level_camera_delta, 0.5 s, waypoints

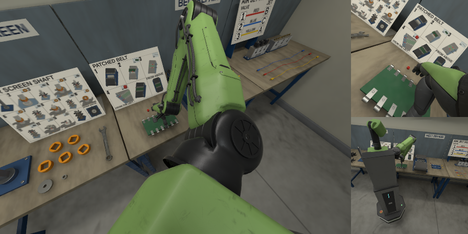R -94 584 382, -2 100 -3, -57 2 82, 96, tips 15 -27 114, 21 121 115, 4 122 115, -13 122 112. Base. Head -56 56. Camera 647, 0 83 56, 100 0 0

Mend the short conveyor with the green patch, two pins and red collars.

R500507500500500501500t500499500i500500500m500499500r500500500 B500500500
